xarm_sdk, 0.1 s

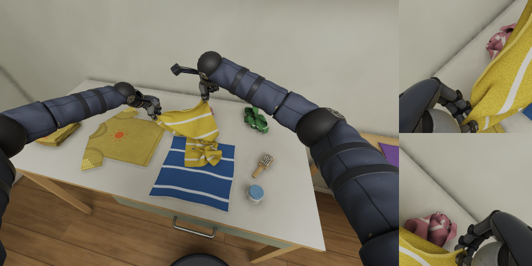R 684 -23 226, 0 0 -100, 100 -8 0, 0, tips 16 43 123, 24 54 125, 6 54 124, -10 43 56, -22 42 51. L 693 199 120, 0 0 -100, -94 34 0, 1, tips 21 -40 123, 23 -58 125, 5 -54 124, -10 -43 56, -22 -42 51. Base. Head 0 49. Camera 129 0 652, 66 0 -75, 0 -100 0
right.set_servo_cartesian([683.8, -22.7, 226.1, 179.9, -0.2, 85.6])
right.set_gripper_position(0)
right.move_thumb(16.5, 42.7, 122.7)
right.move_index(23.8, 54.4, 125.1)
right.move_middle(5.7, 54.1, 123.8)
right.move_ring(-10.5, 42.7, 55.8)
right.move_little(-22.0, 42.0, 51.1)
left.set_servo_cartesian([692.6, 198.5, 120.4, -179.9, 0.0, -109.7])
left.set_gripper_position(7)
left.move_thumb(20.7, -40.4, 122.7)
left.move_index(22.8, -58.2, 125.4)
left.move_middle(5.0, -54.3, 123.7)
left.move_ring(-10.0, -43.0, 56.3)
left.move_little(-22.2, -42.2, 51.1)
base.move(0.0, 0.0, 0.0)
head.move(0.0, 48.7)

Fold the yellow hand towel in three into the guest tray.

right.set_servo_cartesian([674.9, -31.0, 237.0, 180.1, -0.1, 85.7])
right.move_thumb(18.3, 62.6, 113.2)
right.move_index(21.4, 43.9, 120.9)
right.move_middle(5.3, 45.4, 119.3)
right.move_ring(-10.2, 42.6, 56.1)
right.move_little(-21.6, 42.0, 51.1)
left.set_servo_cartesian([686.2, 198.3, 148.5, -179.9, 0.0, -107.2])
left.set_gripper_position(4)
left.move_thumb(17.8, -60.3, 113.8)
left.move_index(21.0, -44.8, 120.2)
left.move_middle(5.0, -47.3, 119.7)
left.move_ring(-10.4, -42.6, 57.0)
left.move_little(-21.9, -42.2, 51.1)
